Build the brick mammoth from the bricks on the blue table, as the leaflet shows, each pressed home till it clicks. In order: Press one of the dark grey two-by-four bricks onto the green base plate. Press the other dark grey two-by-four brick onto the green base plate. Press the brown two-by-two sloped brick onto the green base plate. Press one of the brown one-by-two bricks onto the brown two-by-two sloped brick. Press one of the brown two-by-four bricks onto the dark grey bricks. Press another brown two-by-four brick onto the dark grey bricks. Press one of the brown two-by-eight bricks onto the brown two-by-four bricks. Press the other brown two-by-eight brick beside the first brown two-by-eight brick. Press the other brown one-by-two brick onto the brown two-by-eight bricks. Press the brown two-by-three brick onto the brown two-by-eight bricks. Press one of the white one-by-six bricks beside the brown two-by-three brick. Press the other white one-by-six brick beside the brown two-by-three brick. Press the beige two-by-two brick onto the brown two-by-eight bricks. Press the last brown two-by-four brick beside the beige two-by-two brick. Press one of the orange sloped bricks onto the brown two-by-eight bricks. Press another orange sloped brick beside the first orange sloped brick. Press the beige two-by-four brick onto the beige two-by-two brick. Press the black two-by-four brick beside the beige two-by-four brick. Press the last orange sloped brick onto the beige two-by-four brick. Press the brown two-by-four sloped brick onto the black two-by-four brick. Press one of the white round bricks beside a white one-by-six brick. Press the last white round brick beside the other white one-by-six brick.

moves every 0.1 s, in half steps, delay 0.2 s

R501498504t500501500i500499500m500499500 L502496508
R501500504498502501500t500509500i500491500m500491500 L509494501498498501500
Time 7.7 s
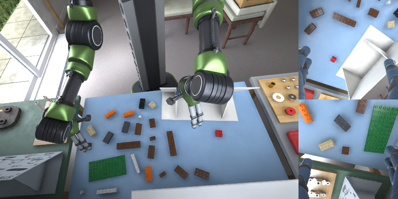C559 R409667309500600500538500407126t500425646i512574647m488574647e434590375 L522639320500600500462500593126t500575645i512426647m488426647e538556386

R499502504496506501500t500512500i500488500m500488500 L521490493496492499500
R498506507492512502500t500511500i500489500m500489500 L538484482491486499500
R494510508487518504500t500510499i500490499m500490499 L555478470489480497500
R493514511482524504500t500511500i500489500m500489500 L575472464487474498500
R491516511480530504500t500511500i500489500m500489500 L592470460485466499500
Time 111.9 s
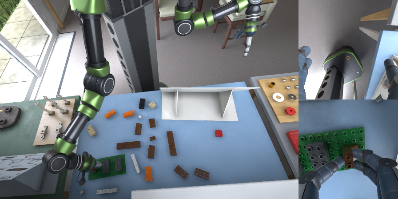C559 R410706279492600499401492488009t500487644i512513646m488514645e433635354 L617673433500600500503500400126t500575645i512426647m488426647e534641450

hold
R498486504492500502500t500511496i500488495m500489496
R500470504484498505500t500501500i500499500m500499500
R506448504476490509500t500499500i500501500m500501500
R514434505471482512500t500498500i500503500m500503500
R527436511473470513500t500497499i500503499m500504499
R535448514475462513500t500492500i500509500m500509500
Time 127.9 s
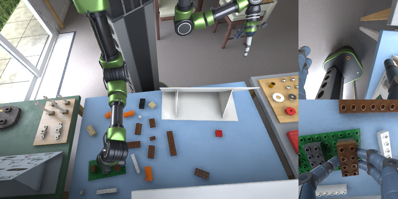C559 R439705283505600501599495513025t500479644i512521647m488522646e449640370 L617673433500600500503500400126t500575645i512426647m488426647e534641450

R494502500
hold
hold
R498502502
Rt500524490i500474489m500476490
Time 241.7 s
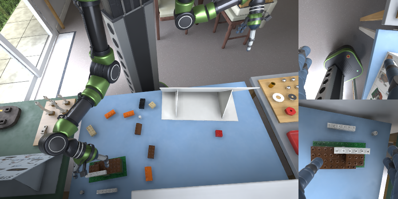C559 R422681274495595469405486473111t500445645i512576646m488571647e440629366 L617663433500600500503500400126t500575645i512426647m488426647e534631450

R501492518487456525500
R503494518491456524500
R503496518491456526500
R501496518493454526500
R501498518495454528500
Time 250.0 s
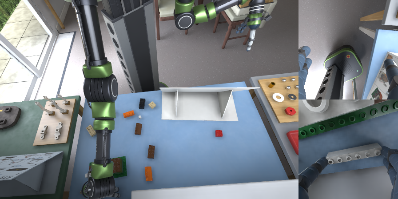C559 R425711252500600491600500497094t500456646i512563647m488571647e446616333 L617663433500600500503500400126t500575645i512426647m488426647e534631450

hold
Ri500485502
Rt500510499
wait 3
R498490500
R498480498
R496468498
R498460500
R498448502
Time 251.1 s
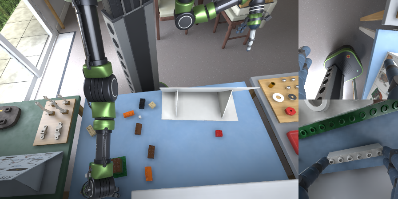C559 R425710252500600492600499497093t500457646i512564646m488571647e446617334 L617663433500600500503500400126t500575645i512426647m488426647e534631450

R498438502
R498422502
R496406504
R493398514
R487398529500498502500
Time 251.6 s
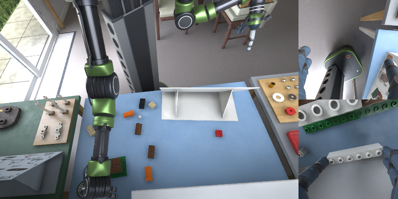C559 R425700251500600491600499497093t500457646i512564646m488571647e446620338 L617663433500600500503500400126t500575645i512426647m488426647e534631450

R477422559500496502500
R464448586
R457472602502494500500
R455484604502494500500
R459492598
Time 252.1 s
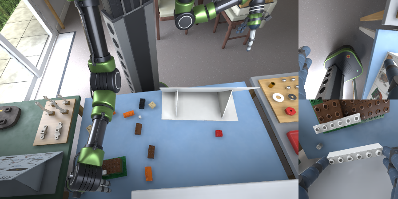C559 R422684256500600491600500498093t500457646i512564646m488571647e445625349 L617663433500600500503500400126t500575645i512426647m488426647e534631450

R465500588500496502500
R472508572
R481518557
R488524539500498500500
R491530524
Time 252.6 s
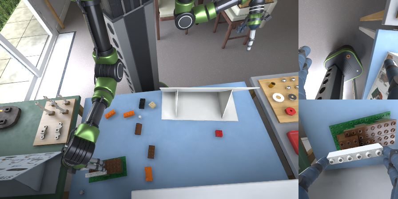C559 R414682276500600491600500502093t500457646i512564646m488571647e445630367 L617663433500600500503500400126t500575645i512426647m488426647e534631450

R497528514
R498524508
R500516504
R500508502
hold
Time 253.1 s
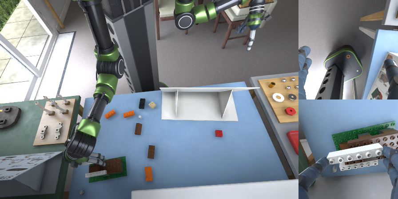C559 R412687281500600491600500503093t500457646i512564646m488571647e445630372 L617663433500600500503500400126t500575645i512426647m488426647e534631450

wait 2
R500500502
R504502502
R506504500500500502500
R508508500
R506510502
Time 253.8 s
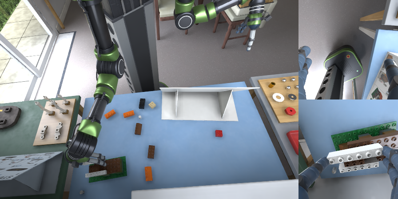C559 R412688281500600491600500503093t500457646i512564646m488571647e445630372 L617663433500600500503500400126t500575645i512426647m488426647e534631450

R502512502
R500512500
R500512500
R498512500
R498512500
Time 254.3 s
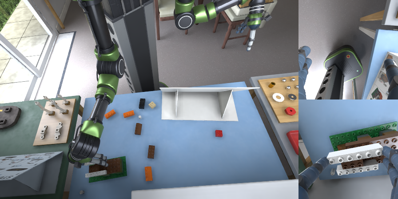C559 R414691281499600492600501503093t500457646i512564646m488571647e446630372 L617663433500600500503500400126t500575645i512426647m488426647e534631450

R498512496
hold
R500506498
R500506500
R500506502
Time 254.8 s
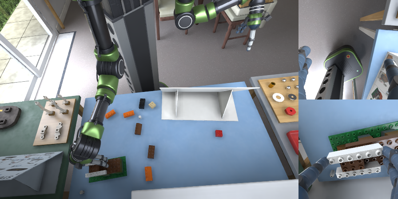C559 R413693281499600492600501503093t500457646i512564646m488571647e446630371 L617663433500600500503500400126t500575645i512426647m488426647e534631450

R498506502
R498506502
hold
hold
hold
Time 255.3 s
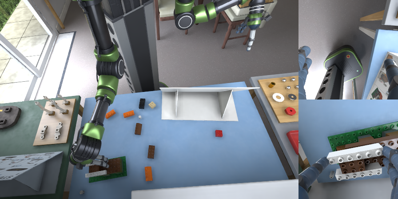C559 R413694281499600492600501503093t500457646i512564646m488571647e446630371 L617663433500600500503500400126t500575645i512426647m488426647e534631450

R500504502
R500506502
R500508502500500502500
R500510502
R502510502
R502512502500500502500
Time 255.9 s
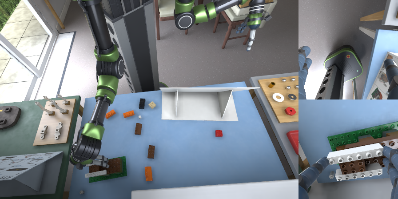C559 R413695281499600491600501503093t500458646i512565646m488571647e445630370 L617663433500600500503500400126t500575645i512426647m488426647e534631450

R502514502
R502514502500500504500
hold
hold
hold
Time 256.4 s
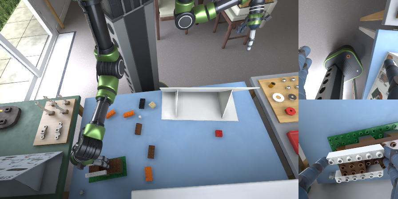C559 R413696281498600491600502503094t500457645i512564645m488571647e446630370 L617663433500600500503500400126t500575645i512426647m488426647e534631450

hold
R500506502500500500500
R502502502500500498500
R502500502
R502496502500500498500
hold
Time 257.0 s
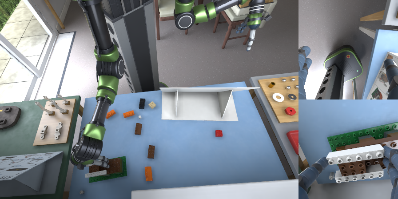C559 R414696281498600491600502503094t500457645i512564645m488571647e446630370 L617663433500600500503500400126t500575645i512426647m488426647e534631450

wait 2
Rt500508500i500489502
R498498502t500503500i500496501
Rt500499500i500501500m500501500
Rt500497500i500502500m500503500
Rt500496500i500503500m500504499
Rt500495500i500504500m500504498
Rt500480500i500509500m500511493
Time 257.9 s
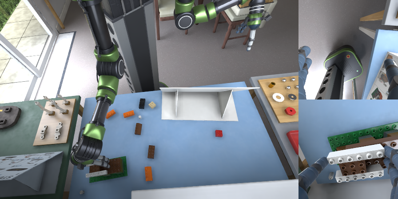C559 R414696281499600491600502503098t500455645i512567645m488573647e446630371 L617663433500600500503500400126t500575645i512426647m488426647e534631450

Rt500470499i500515496m500519488
Rt500466493i500520489m500526483
Rt500469486i500525484m500520487
Rt500472483i500520486
hold
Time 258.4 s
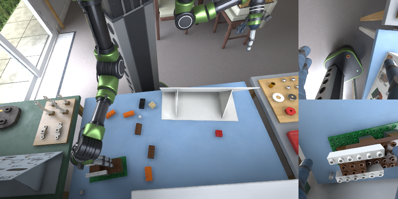C559 R414696281499600492600501503126t500422643i512585640m488595633e446630371 L617663433500600500503500400126t500575645i512426647m488426647e534631450

Rt500490493
Ri500503498
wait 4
R500498502m500499501
R500494502m500498501
R500488502
R498480502
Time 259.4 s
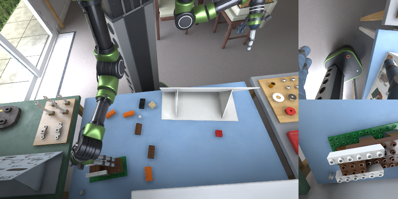C559 R414696281499600492600501503126t500399628i512601630m488602629e446630371 L617663433500600500503500400126t500575645i512426647m488426647e534631450

R498472500
R498468500
R498470500
R498478500
hold
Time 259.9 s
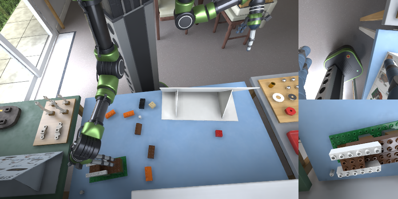C559 R414692281499600491600502503126t500399628i512601630m488599631e446630371 L617663433500600500503500400126t500575645i512426647m488426647e534631450

hold
hold
hold
R502500498504492500500t500505503i500495503m500495503
R506500494506484500500t500513509i500487508m500487508
R507500490510476499500t500513509i500487508m500487508
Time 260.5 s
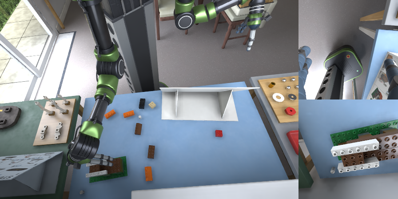C559 R414689280499600492600501503126t500399628i512601630m488599631e446630371 L617663433500600500503500400126t500575645i512426647m488426647e534631450

R507502490510474499500t500512509i500488508m500489508
R505502490510472499500t500512508i500488508m500488508
R506502492510474499500t500512508i500488508m500488508
R504500494t500513506i500488507m500486506
R504498498504490500500t500513503i500488504m500487503
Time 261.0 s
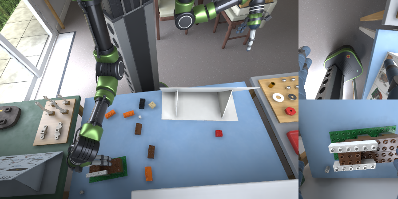C559 R415690279500600497599501517126t500415640i512585640m488584641e445630368 L617663433500600500503500400126t500575645i512426647m488426647e534631450

R502498500t500513501i500487502m500488501
Rt500512500i500488500m500488500
Rt500511500i500489500m500488500
Rt500511500i500489500m500488500
Rt500511500i500488500m500488500
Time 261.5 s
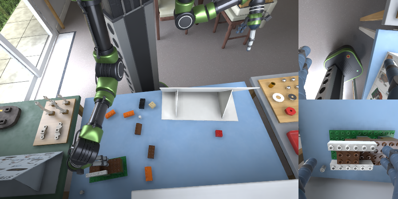C559 R416690278500600501597500524116t500433646i512567647m488566647e445630367 L617663433500600500503500400126t500575645i512426647m488426647e534631450

Rt500511500i500488500m500488500
Rt500511500i500489500m500488500
Rt500511500i500488500m500488500
Rt500511500i500488500m500489500
Rt500504500i500495500m500495500
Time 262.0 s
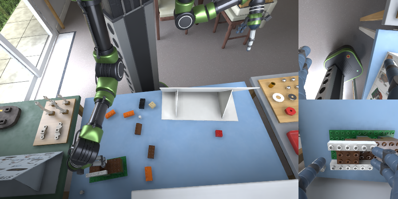C559 R416690278500600501597500525078t500452646i512548647m488546647e445630367 L617663433500600500503500400126t500575645i512426647m488426647e534631450

Rt500505500i500495500m500496500
Rm500497500
Rm500498500
Rt500506499i500495500m500495500
Rt500501500i500499500m500501500
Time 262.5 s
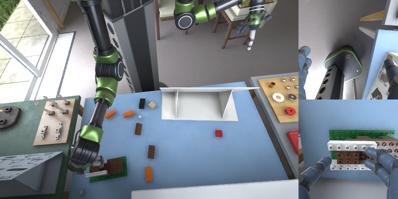C559 R416690278500600501597500524058t500462646i512538647m488536647e445630367 L617663433500600500503500400126t500575645i512426647m488426647e534631450

R498502502m500501500
R498504502t500498500
R498506502
R498506502
R498508502
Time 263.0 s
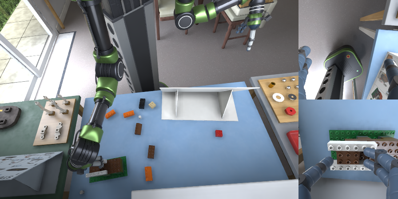C559 R416690278500600501597500524054t500464646i512536647m488535647e445630367 L617663433500600500503500400126t500575645i512426647m488426647e534631450

R498510502
R498512502
R498514502i500499500
R498516500
R498518500
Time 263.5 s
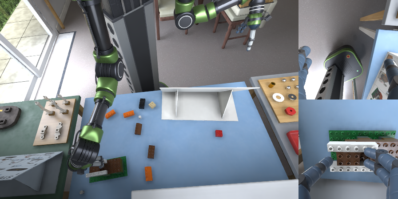C559 R415691278500600501597500524055t500464645i512536646m488535647e445630367 L617663434500600500503500400126t500575645i512426647m488426647e534631450

R498520502i500498501
R498520502i500498502
R498520502
Ri500497503
hold
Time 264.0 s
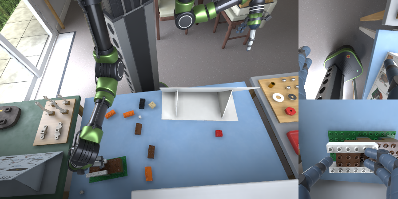C559 R415692278501600501597499525055t500464645i512537645m488535647e445629366 L618663434500600500503500400126t500575645i512426647m488426647e534631450

hold
R498512502i500497503
R500506502
R500498502i500497503
R498492502
R498492502i500498502
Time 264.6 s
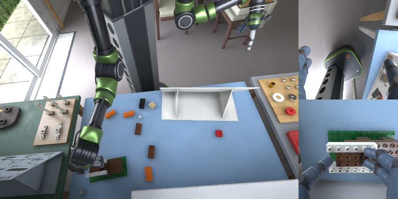C559 R416692278502600501597498525055t500464645i512535647m488535647e445630366 L618663434500600500503500400126t500575645i512426647m488426647e534631450

hold
Ri500499500
R500496502i500500499
Ri500501498
Ri500502498
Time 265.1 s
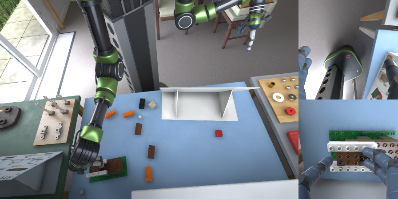C559 R415691278500600501597500524054t500464645i512534649m488535647e445630367 L617663433500600500503500400126t500575645i512426647m488426647e534631450

hold
R498492502
R500482502
R504474506500498500500
R511470509500496500500
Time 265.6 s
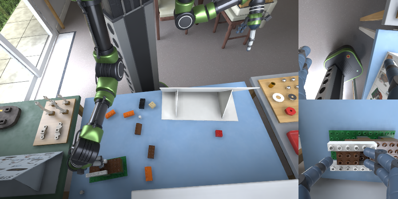C559 R416690278500600501597500524055t500464645i512535647m488535647e445630367 L617663433500600500503500400126t500575645i512426647m488426647e534631450

R521466515500492500500
R533466522500490500500
R550472529500486500500
R566478535500482500500
R584486544500476500500
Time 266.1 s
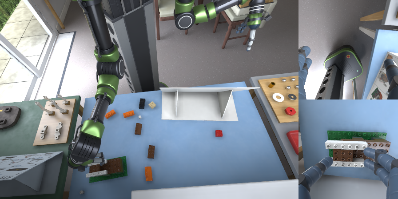C559 R419684280500600500596500528055t500464645i512535647m488535647e446630370 L617663433500600500503500400126t500575645i512426647m488426647e534631450

R599492551500472498500
R605498557500470498500
R607502562500468498500
R606506567500464500500
R606506571500460500500
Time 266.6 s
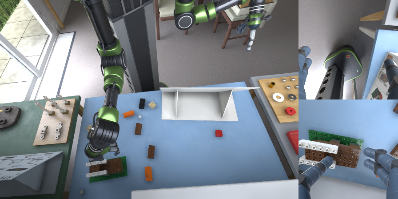C559 R437682289499600500590500544055t500464645i512535647m488535647e448631381 L617663433500600500503500400126t500575645i512426647m488426647e534631450

R598508573500456498500
R588508575500454498500
R576510576500452498500
R566510573500450498500
R558510571502450498500
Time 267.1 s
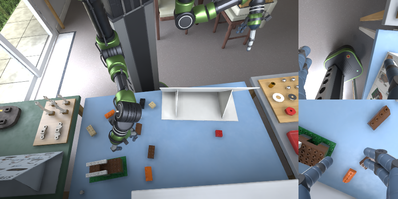C559 R457683303499600500574501567055t500464645i512535647m488535647e444630395 L617663433500600500503500400126t500575645i512426647m488426647e534631450

R552508571502450498500
R546508572502452498500
R540508570500452498500
R536510570500452498500
R534512572500450498500
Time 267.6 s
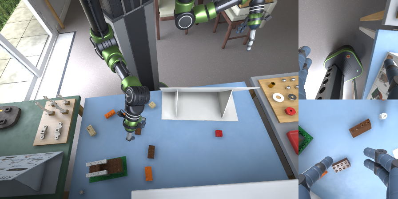C559 R468685317499600500547500588055t500464645i512535647m488535647e436628406 L617663433500600500503500400126t500575645i512426647m488426647e534631450

R532512572500450498500
R530512575500450498500
R528510573500452500500
R526510573500452500500
R524510571500452500500
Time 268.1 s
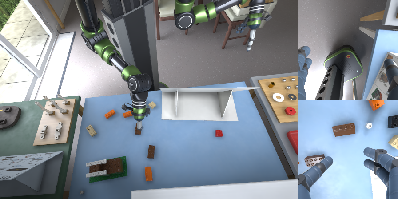C559 R474687329499600499519501598055t500464645i512535647m488535647e424623413 L617663433500600500503500400126t500575645i512426647m488426647e534631450

R522512571502450498500
R518514573502450498500
R516514573502450498500
R516514571500452498500
R516514569500452498500
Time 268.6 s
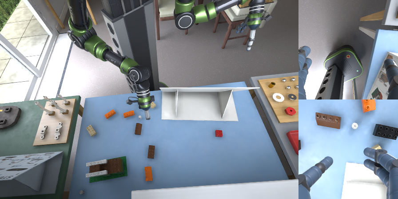C559 R479690345499600499482501598055t500464645i512535647m488535647e410618413 L617663433500600500503500400126t500575645i512426647m488426647e534631450

R516520569502452500500
R514528569502452500500
R511536565502456500500
R509544558502460500500
R506546544500470500500
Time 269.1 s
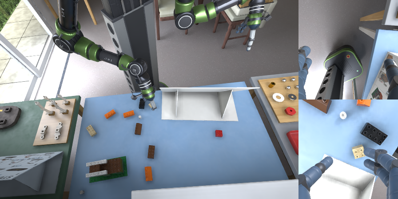C559 R482693357499600499454501589055t500464645i512535647m488535647e397614404 L617663434500600500503500400126t500575645i512426647m488426647e534631450

R504546532500478500500
R503540522
R501534512502492498500
R500524508
hold
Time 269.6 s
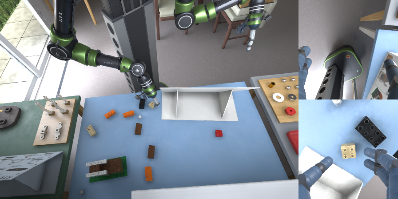C559 R484702366499600499437500577055t500464645i512535647m488535647e394614392 L617663433500600500503500400126t500575645i512426647m488426647e534631450

R500504502500500500500
hold
hold
hold
Rt500503500i500497500m500497500
R500502502
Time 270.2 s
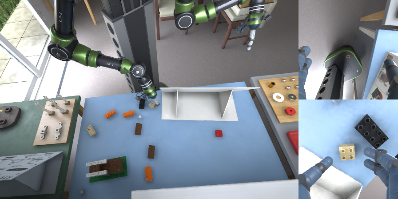C559 R484705366500600500436500577055t500464645i512535647m488535647e394614392 L617663433500600500503500400126t500575645i512426647m488426647e534631450

R502504502t500512498i500491499m500491499
R500508500t500502500i500498500m500498500
R500512498500500498500t500511498i500491499m500491499
R500514498t500497501i500501500m500501500
R500514498
R500512498t500494501
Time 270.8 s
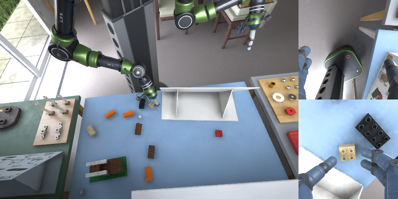C559 R484706366500600500436500577038t500473644i512528646m488528646e395615392 L617663433500600500503500400126t500575645i512426647m488426647e534631450

R498512498
R498512500
R498512500
R500512500
R500514502
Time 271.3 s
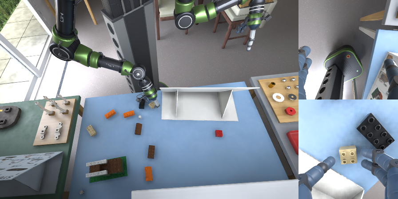C559 R484709366500600500436501577045t500468645i512530646m488530646e396615393 L617663433500600500503500400126t500575645i512426647m488426647e534631450

hold
hold
hold
hold
R500502500500502500500
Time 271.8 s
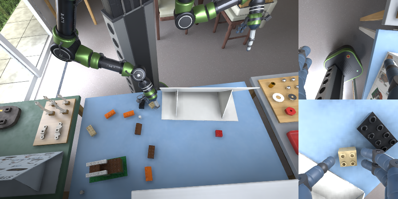C559 R484711366501600500436501577045t500468645i512530646m488530646e397616392 L617663433500600500503500400126t500575645i512426647m488426647e534631450

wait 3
R498500500
hold
hold
R500500500
hold
R500500498
hold
hold
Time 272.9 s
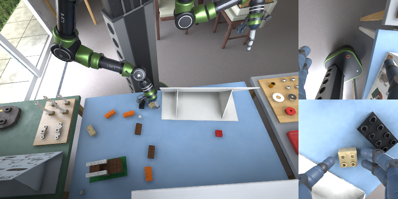C559 R484711366500600500437501577045t500468645i512530646m488530646e397616392 L617663433500600500503500400126t500575645i512426647m488426647e534631450

R500500500
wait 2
Rt500505500i500496500m500496500
hold
Rt500505500m500496500
Rt500505500i500496500m500496500
